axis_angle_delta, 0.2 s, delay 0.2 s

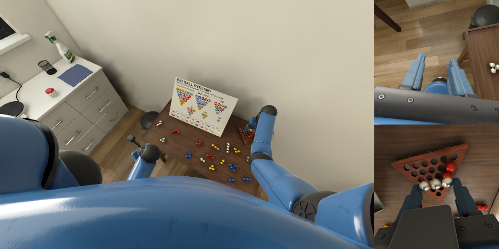R 551 -356 73, -2 1 -100, -21 -98 -1, 56. L 269 304 191, 19 57 -80, 77 -59 -25, 40. Base. Head 9 62. Camera 94 9 903, 47 7 -88, 15 -99 0

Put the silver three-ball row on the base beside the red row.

right position: 2.1 -2.5 -2.5; rotation: -0.20 -0.28 0.94 2.9; gripper: 4.6
left position: 0.0 0.0 0.0
base: 0.0 0.0 0.0
